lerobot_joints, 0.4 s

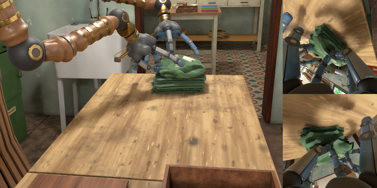R joints -17 15 -36 91 -4 -65 1, 610 261 96, 51 36 -78, 40 70 59, 0, tips 0 -8 181, 129 0 171, 0 10 184, -129 0 170. L joints 71 56 -94 75 99 -68 -92, 675 375 111, 13 -64 -76, 1 76 -65, 0, tips 0 12 176, 116 0 177, 0 -7 173, -115 0 177. Torso joints 513. Camera 611 -1205 500, -5 94 -34, 100 4 -3
{"right_j1.pos": -16.9, "right_j2.pos": 15.0, "right_j3.pos": -36.2, "right_j4.pos": 90.5, "right_j5.pos": -3.9, "right_j6.pos": -65.3, "right_j7.pos": 0.5, "right_grip.pos": 0, "right_thumb_x.pos": 0.0, "right_thumb_y.pos": -8.1, "right_thumb_z.pos": 181.0, "right_index_x.pos": 129.5, "right_index_y.pos": 0.0, "right_index_z.pos": 170.7, "right_middle_x.pos": 0.4, "right_middle_y.pos": 10.2, "right_middle_z.pos": 183.8, "right_ring_x.pos": -128.8, "right_ring_y.pos": 0.0, "right_ring_z.pos": 169.6, "left_j1.pos": 71.5, "left_j2.pos": 55.6, "left_j3.pos": -94.3, "left_j4.pos": 74.9, "left_j5.pos": 98.7, "left_j6.pos": -68.2, "left_j7.pos": -92.4, "left_grip.pos": 0, "left_thumb_x.pos": 0.0, "left_thumb_y.pos": 12.3, "left_thumb_z.pos": 175.7, "left_index_x.pos": 115.7, "left_index_y.pos": -0.1, "left_index_z.pos": 177.1, "left_middle_x.pos": 0.0, "left_middle_y.pos": -7.5, "left_middle_z.pos": 173.2, "left_ring_x.pos": -115.3, "left_ring_y.pos": 0.2, "left_ring_z.pos": 177.1, "t1.pos": 513.5}

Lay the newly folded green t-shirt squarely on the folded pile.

{"right_j1.pos": -15.9, "right_j2.pos": 14.0, "right_j3.pos": -35.9, "right_j4.pos": 92.8, "right_j5.pos": -3.7, "right_j6.pos": -66.6, "right_j7.pos": -0.9, "right_grip.pos": 0, "right_thumb_x.pos": 0.0, "right_thumb_y.pos": 9.5, "right_thumb_z.pos": 170.7, "right_index_x.pos": 120.9, "right_index_y.pos": 0.0, "right_index_z.pos": 174.9, "right_middle_x.pos": 0.2, "right_middle_y.pos": -17.3, "right_middle_z.pos": 168.1, "right_ring_x.pos": -118.7, "right_ring_y.pos": 0.0, "right_ring_z.pos": 175.2, "left_j1.pos": 71.5, "left_j2.pos": 55.4, "left_j3.pos": -94.5, "left_j4.pos": 75.7, "left_j5.pos": 98.2, "left_j6.pos": -67.9, "left_j7.pos": -91.6, "left_grip.pos": 0, "left_thumb_x.pos": 0.0, "left_thumb_y.pos": -6.5, "left_thumb_z.pos": 162.8, "left_index_x.pos": 116.1, "left_index_y.pos": -0.1, "left_index_z.pos": 177.0, "left_middle_x.pos": -0.1, "left_middle_y.pos": 16.6, "left_middle_z.pos": 154.9, "left_ring_x.pos": -115.5, "left_ring_y.pos": 0.2, "left_ring_z.pos": 177.0, "t1.pos": 513.5}
